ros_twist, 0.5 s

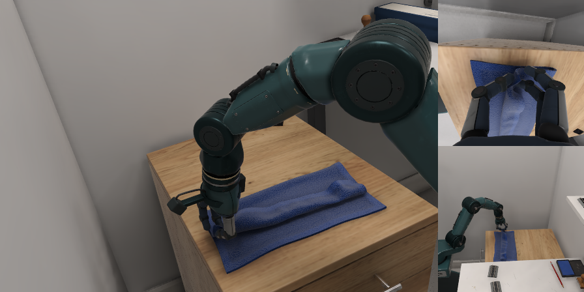R 501 291 35, 17 11 -98, 98 11 18, 6, tips 0 -2 118, 10 27 123, -10 11 118. Camera -17 433 524, 82 -27 -50, -39 -91 -15

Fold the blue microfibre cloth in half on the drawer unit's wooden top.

twist: {linear: {x: 0.000, y: 0.000, z: 0.000}, angular: {x: 0.00, y: 0.00, z: 0.00}}
gripper: {position: 0.091}
thumb: {thumb_x: 0.000, thumb_y: -0.125, thumb_z: 0.013}
index: {index_x: 0.000, index_y: 0.047, index_z: 0.000}
middle: {middle_x: 0.000, middle_y: 0.114, middle_z: 0.022}
